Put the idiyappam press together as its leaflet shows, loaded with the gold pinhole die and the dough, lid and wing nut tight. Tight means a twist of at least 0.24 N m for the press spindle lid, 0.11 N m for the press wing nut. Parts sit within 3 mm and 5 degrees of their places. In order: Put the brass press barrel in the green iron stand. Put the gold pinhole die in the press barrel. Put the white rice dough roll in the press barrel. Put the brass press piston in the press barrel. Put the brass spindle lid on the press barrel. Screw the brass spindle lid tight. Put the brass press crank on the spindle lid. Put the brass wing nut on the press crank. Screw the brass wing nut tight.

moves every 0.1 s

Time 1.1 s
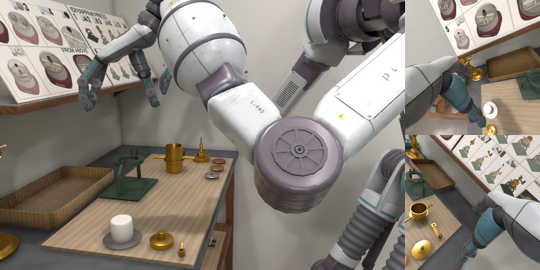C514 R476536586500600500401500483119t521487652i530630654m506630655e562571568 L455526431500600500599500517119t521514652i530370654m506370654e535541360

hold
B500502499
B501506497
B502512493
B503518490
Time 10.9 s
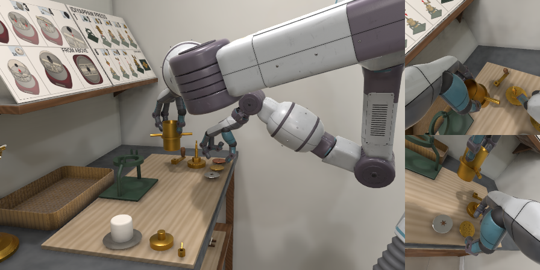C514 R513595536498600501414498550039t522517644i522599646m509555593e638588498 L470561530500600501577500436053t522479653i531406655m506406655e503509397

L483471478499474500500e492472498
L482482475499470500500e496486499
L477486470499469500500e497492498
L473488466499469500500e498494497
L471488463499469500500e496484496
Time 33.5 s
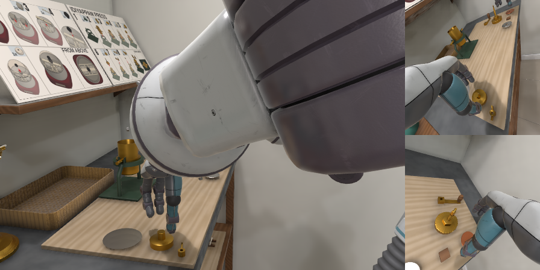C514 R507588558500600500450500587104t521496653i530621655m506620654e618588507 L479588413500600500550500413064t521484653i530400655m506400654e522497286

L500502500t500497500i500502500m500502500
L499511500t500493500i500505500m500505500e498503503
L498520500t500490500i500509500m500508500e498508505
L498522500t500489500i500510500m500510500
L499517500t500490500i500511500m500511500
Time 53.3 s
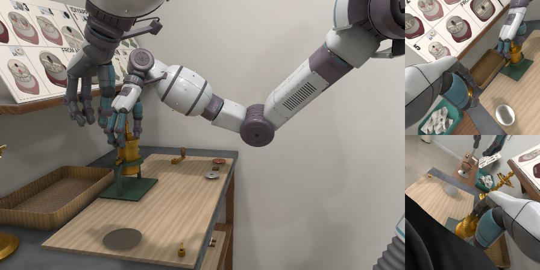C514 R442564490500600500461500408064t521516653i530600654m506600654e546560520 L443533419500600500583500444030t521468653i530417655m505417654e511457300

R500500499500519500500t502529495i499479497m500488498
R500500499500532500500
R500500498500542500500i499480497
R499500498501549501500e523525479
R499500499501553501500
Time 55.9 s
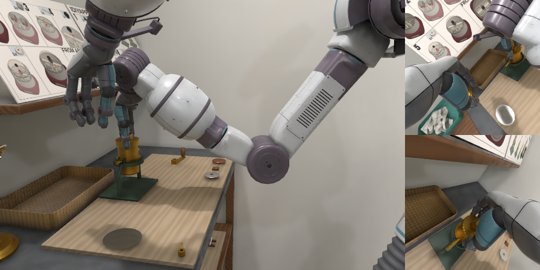C514 R440564490500600500471500596067t523514653i531602655m505601655e544573468 L443534419500600500583500444030t521468653i530417655m505417654e511456300

R501501499500468500500t499493500i500506500m500507500
R501501500500459500500t499493500i499508500m501509499
R501499500499452500500t499496500m501505500
R502499501499448500500i499502500m501501500
R502500500498448500500
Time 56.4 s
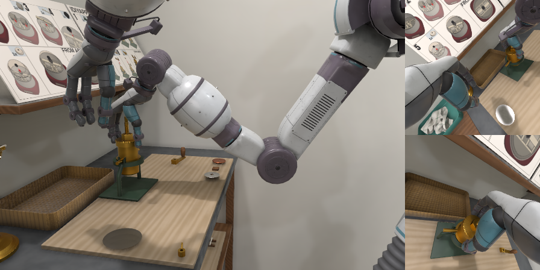C514 R441564490501600502414500550082t521507653i530610655m506610654e554578483 L443533419500600500583500444030t521468653i530417655m505417654e511456300

R502500501498448500500i500499500
R501500500498448500500
R501499501498448501500
R501499501497448500500
R501500503497448499500
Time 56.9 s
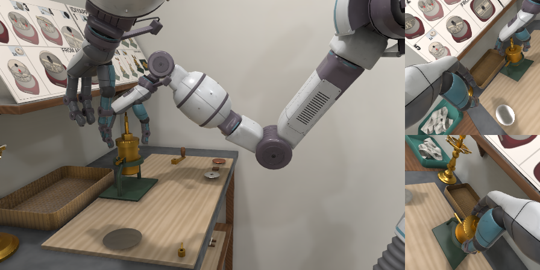C514 R442565489500600503408501461082t521507653i530609655m506609655e556573506 L443533419500600500583500444030t521468653i530417655m505417654e511456300

R501500503497448499500e480475529
R501499502497451500500
R500499501498455500500e478467532
R499499502499463499500e482462540
R500499504499471499500e485464536
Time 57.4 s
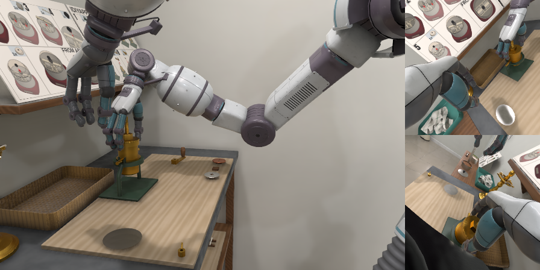C514 R442564490499600502467501406082t521507653i530609655m506609655e546558522 L443533419500600500583500444030t521468653i530417655m505417654e511456300

R501500502498484499500e491479520
R500500501498494499500
hold
hold
hold
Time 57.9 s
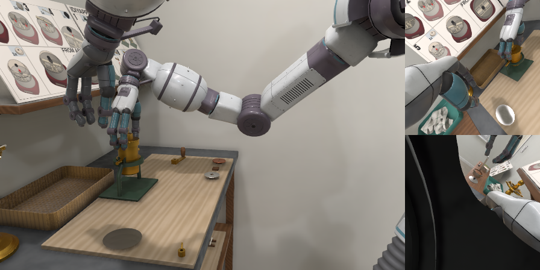C514 R442564491500600500481500402082t521507653i530609655m506609655e544552527 L443533419500600500583500444030t521468653i530417655m505417654e511456300

hold
Rt500503500i500497500m500497500
Rt500507500i500493500m500493500
Rt500510500i500490500m500490500
Rt500511500i500489500m500489500
Rt500511500i500494500m500489500
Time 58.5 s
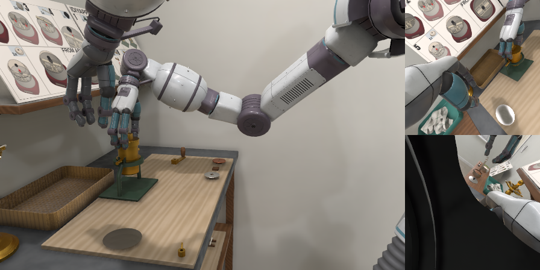C514 R442564491500600500481500402066t521514653i530601655m506601655e544552527 L443533419500600500583500444030t521468653i530417655m505417654e511456300

Rt500504500i500497500m500499500
Rt501515498i500491499m500497498
Rt502526496i500484498m500493498
R500500500501505500500t502528496i500482498m500491498
R500499499501514500500t502529495i499480497m500488498
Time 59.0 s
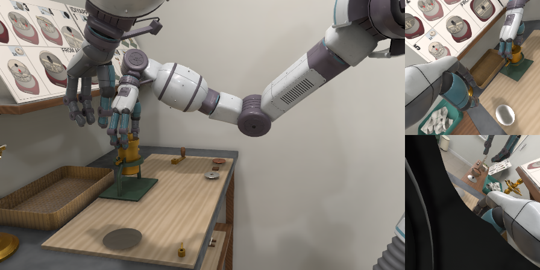C514 R442564491500600500476500403063t522516653i531599655m506600654e544553527 L443534419500600500583500444030t521468653i530417655m505417654e511456300

R500500499500526500500
R500500499500537500500i499480497m501488498
R500500499501546501500e529526493
R500500499501551501500
R499500499501554501500e522527479
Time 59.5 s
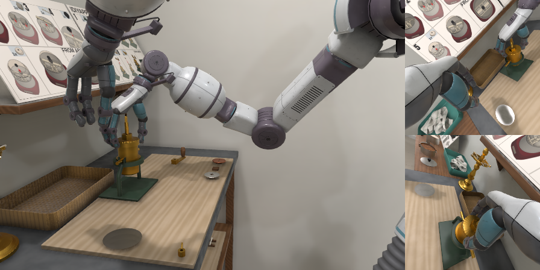C514 R442565490501600500416500445063t522516653i531599655m506600655e556563525 L443534419500600500583500444030t521468653i530417655m505417654e511457300

R499500499501555500500
R499500499501555500500
R499500499501555500500e496518459
R499500500502555500500
R499500500502556500500
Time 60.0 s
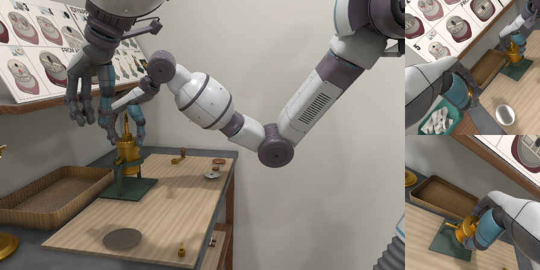C514 R441565490500600498408500540063t522516653i531599655m506599655e558574507 L443533419500600500583500444030t521468653i530417655m505417654e511456300

R499500500502556499500
R499500500502555499500
R499500500502549498500e470493453
R499500500502538498500e475494441
R500500500501530498500e480495430
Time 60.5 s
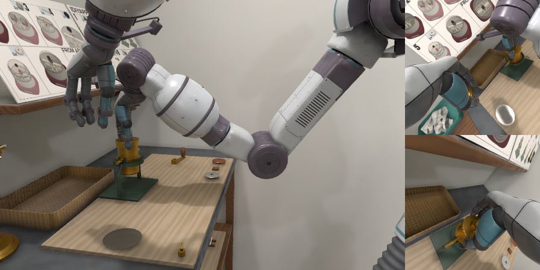C514 R440565491499600499468501595063t522515653i531598655m506599655e546573480 L443534419500600500583500444030t521468653i530417655m505417654e511456300

R500500500501526499500e483491430
R500500499502524499500e484487441
R500500499502520498500e486486455
R500500499501511498500
R500500499
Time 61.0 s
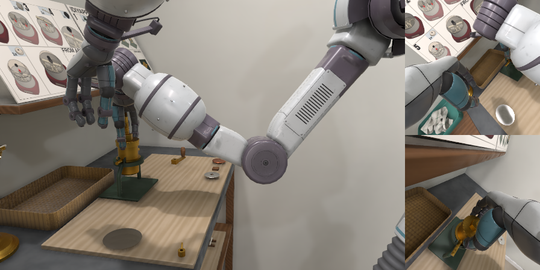C514 R440565491500600500500500600063t522515653i531598655m506599655e539568454 L443534419500600500583500444030t521468653i530417655m505417654e511456300

hold
R501500499
hold
Rt501529495i498482497m501490498
R501500499500501500500t500514499i499491499m500495499
R501499499t500499500i501500500m500499500
Ri500501500m500501500
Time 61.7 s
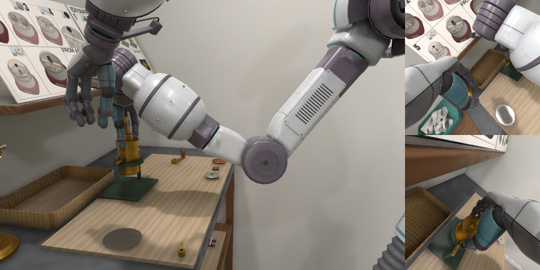C514 R440565491500600500501500600066t522514653i531600655m506600655e539568453 L443534419500600500583500444030t521468653i530417655m505417654e511456300

Rt500499500
R500500499500495500500i499500500m500501500
R500500499500488500500t500499500i500501500m500501500e508508517
R500500499500478500500t500496500i500504500m500505500e514514539
R500499500500469500500t500493500i500508500m500509500e519516547
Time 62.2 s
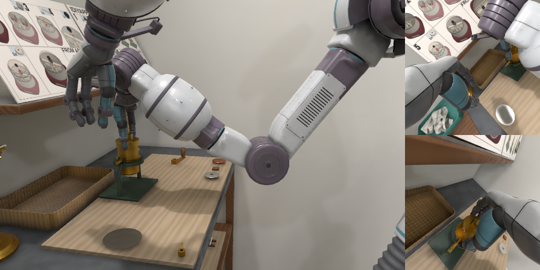C514 R440565490500600501479499598073t522511653i531604655m505604655e542571461 L443534419500600500583500444030t521468653i530417655m505417654e511456300

R501500500499459500500i499508500m501508499
R501499499499451500500t499497500i499504500m500503500e528516539
R502499499499446500500i499500500
R502499500498444500500
R502499501498444500500m500499500
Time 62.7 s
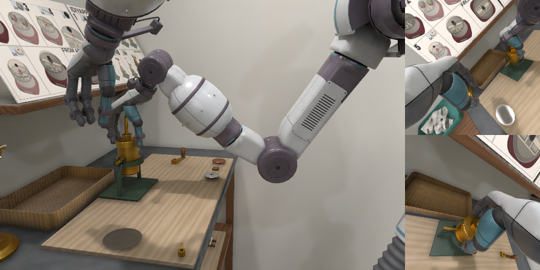C514 R441565490501600502410500543082t521507653i530609655m505609655e554578483 L443533419500600500583500444030t521468653i530417655m505417654e511456300

R502499501498444501500
R502499501497444501500
R501499502497444500500
R501498502497445500500
R501499503497445500500
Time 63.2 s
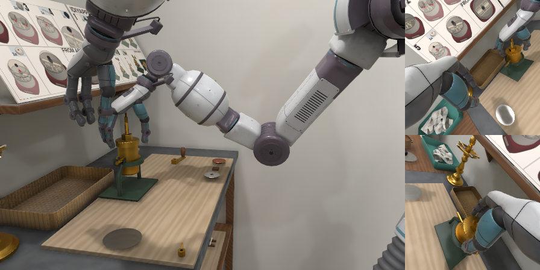C514 R442564490500600502415501448082t521507653i530609655m506609655e556572507 L443533419500600500583500444030t521468653i530417655m505417654e511456300

R501499503497446500500e478474528
R499498502498449500500e475468530
R499499500498456499500e478463537
R499499502499465499500e483461540
R501500503498478499500e489472527
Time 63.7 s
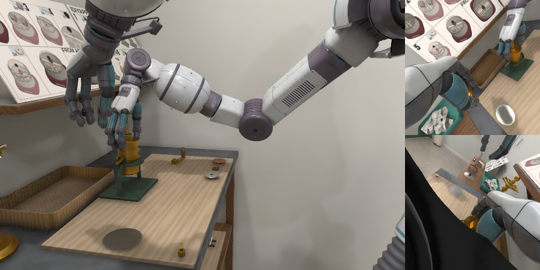C514 R442564490500600502476501403082t521507653i530609655m506609655e545556525 L443534419500600500583500444030t521468653i530417655m505417654e511456300

R500499503498490499500
hold
hold
hold
hold
Rt500502500i500499500m500498500
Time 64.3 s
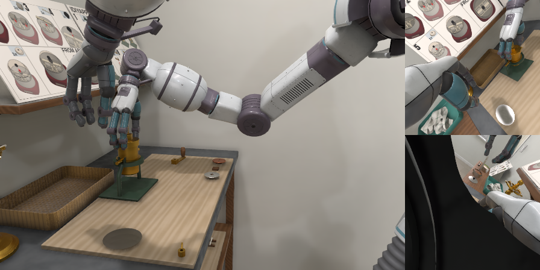C514 R442564491500600500480500402082t521507653i530609655m506609655e544552527 L443534419500600500583500444030t521468653i530417655m505417654e511456300

Rt500505500i500496500m500494500
Rt500508500i500492500m500491500
Rt500510500i500490500m500490500
Rt500511500i500489500m500489500
Rt500499500i500499500m500499500
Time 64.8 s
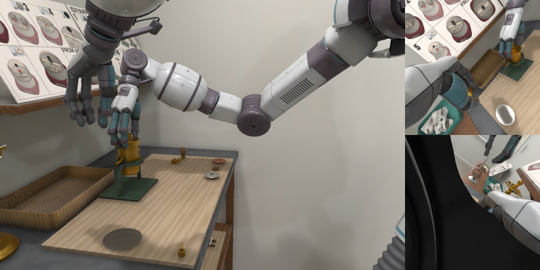C514 R442564490500600500480500402065t521514654i530600655m506600655e544552527 L443533419500600500583500444030t521468653i530417655m505417654e511456300

Rt500510499i500495499m500497498
Rt501521498i500488499m500494498
R500500500500502500500t502529496i500483498m501490498
R500499499500511500500
R500500499501520500500t502529495i499480497m500487498
R500500499501528500500i499481497
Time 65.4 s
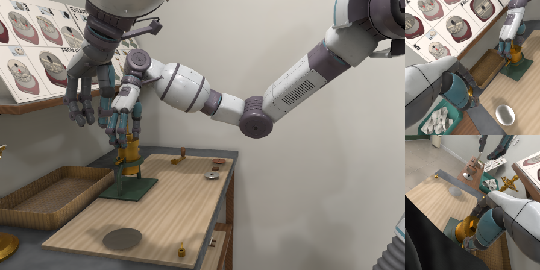C514 R442564490501600500466500406063t522516653i530599655m506600655e547555528 L443534419500600500583500444030t521468653i530417655m505417654e511456300

R500500499500533501500
R500500500500536501500
R500500500501536501500e520519491
R500499500501533500500
R500499500501529500500
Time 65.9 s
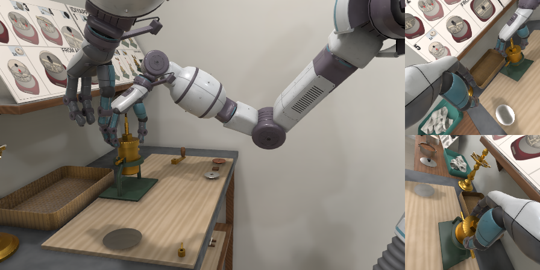C514 R442564490500600500419500442063t522516653i530599655m505600655e557564525 L443533419500600500583500444030t521468653i530417655m505417654e511456300

R500500500501526500500
R500499500501523500500
R500500500501520500500
R500500500501519500500
R500500500501518500500
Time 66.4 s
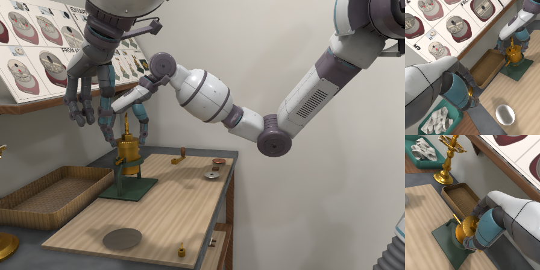C514 R441564490500600500402500479063t522516653i530599655m505600655e560569519 L443533419500600500583500444030t521468653i530417655m505417654e511456300

R500500500501518500500
R500500500500518500500
R500500501500518500500t500529495m501488497
R500500500501518499500
R500500500501518499500
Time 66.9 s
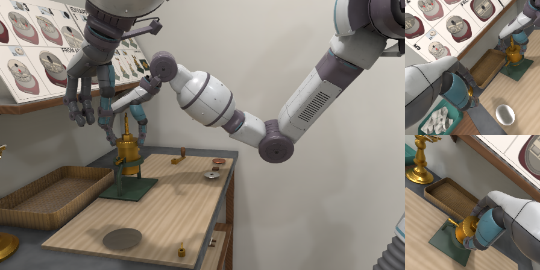C514 R441564490500600500401500512063t522516653i530599655m506600655e559572512 L443534419500600500583500444030t521468653i530417655m505417654e511456300

R500500500501518500500
R500500501501518500500
R500500501501518499500
R500500501500518499500
R500500500500518500500
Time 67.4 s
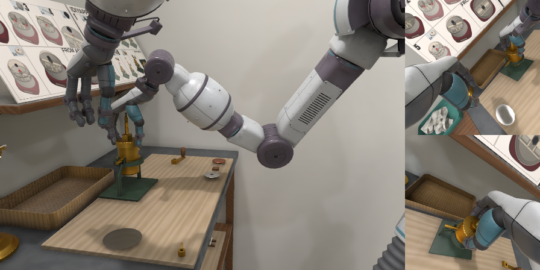C514 R441565490500600500410500543063t521516653i530599655m506600654e557574504 L443534419500600500583500444030t521468653i530417655m505417654e511456300

R501500500501518500500
R500500500501518499500
R500499501501518499500
R501499501500518499500
R501500501500518500500
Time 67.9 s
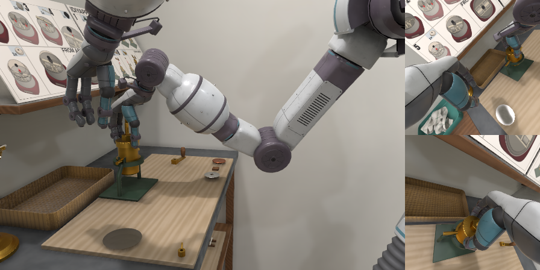C514 R440565490500600500428500570063t521516653i530599655m506600654e552574496 L443534419500600500583500444030t521468653i530417655m505417654e511456300

R500500500501518500500
R501499500501518499500
R500499500500518499500
R500499501500518499500
R500499501500518500500e488499467
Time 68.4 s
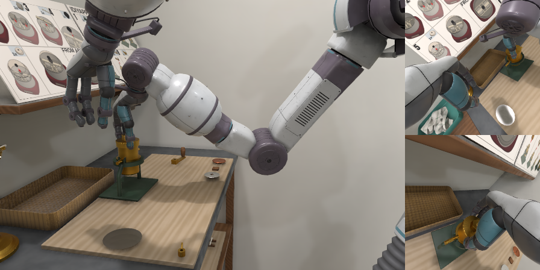C514 R440565490500600500454500589063t521516653i530599655m506600654e547573487 L443534419500600500583500444030t521468653i530417655m505417654e511456300

R500499501501518500500e489500451
R501499499501518499500e489498446
R501499499501518499500e488494450
R501499500500518499500e488491455
R501499500500516500500e489490462
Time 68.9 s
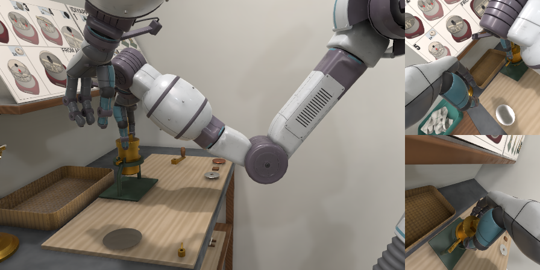C514 R440565491500600500485500599063t521516653i530598655m506600654e542571462 L443534419500600500583500444030t521468653i530417655m505417654e511457300

R501499499501510500500
hold
hold
Rt501528495i499482497m501488498
Rt500513498i499492499m500494499
Rt499500500i500500501m499500500
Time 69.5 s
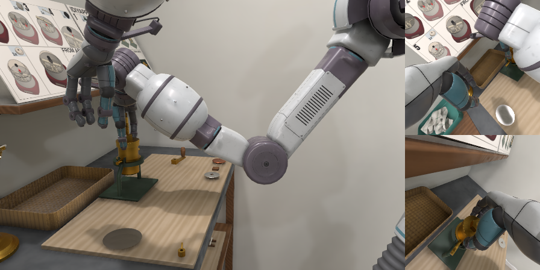C514 R440565491500600501494499600064t522516653i530599655m506600655e540569457 L443534419500600500583500444030t521468653i530417655m505417654e511456300

Rt500499500i500501500m500501500
R500499499500499500500
R500499499500493500500t500499500i500500499m501500500e504504510
R500499499500485500500i500501500m500501500e509509525
R501500500499475500500t499495500i500504500m500505500e516513540
R501500500499466500500t500493500i499508500m500509500e521514545
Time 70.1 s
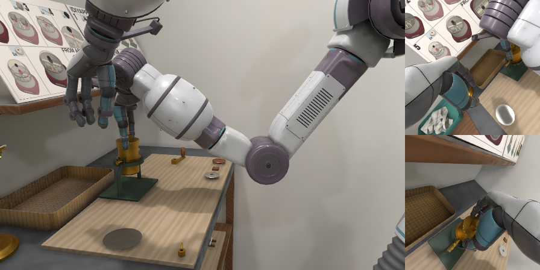C514 R440564490500600501475499597071t522513653i531603655m506604655e544573466 L443534419500600500583500444030t521468653i530417655m505417654e511457300

R501500500499457500500t500494500
R502500499499450500500t500497500i499503500m500502500e527513542
R502499499499447500500
R501499500498446500500i500499500
R501500501498446500500
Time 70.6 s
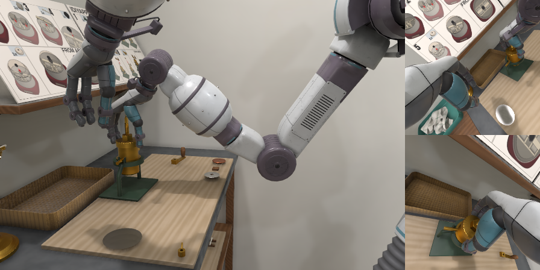C514 R441565490501600502410500544082t521507653i529609655m506609655e555578489 L443533419500600500583500444030t521468653i530417655m505417654e511457300

R502500501498447501500
R502500501497449501500
R501499501497453500500
R500498502497461500500
R500498501497470500500
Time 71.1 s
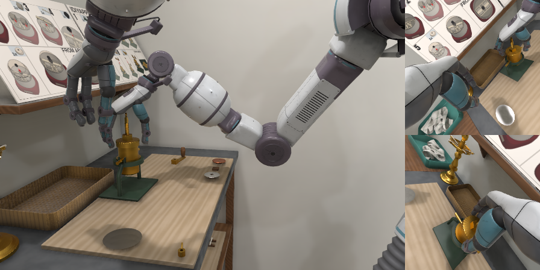C514 R442564490500600502408501461082t521507653i530609655m506609655e557572509 L443533419500600500583500444030t521468653i530417655m505417654e511456300

R500499501498483500500
hold
hold
hold
Rt500503500i500497500m500497500
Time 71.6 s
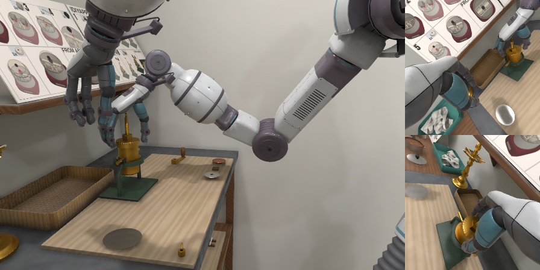C514 R442564490500600500415500448082t521507653i530609655m506609655e556570512 L443533419500600500583500444030t521468653i530417655m505417654e511456300

Rt500507500i500493500m500493500
Rt500510500i500490500m500490500
Rt500511500i500489500m500489500
Rt500504500i500489500m500489500
Rt500504500i500497500m500499499
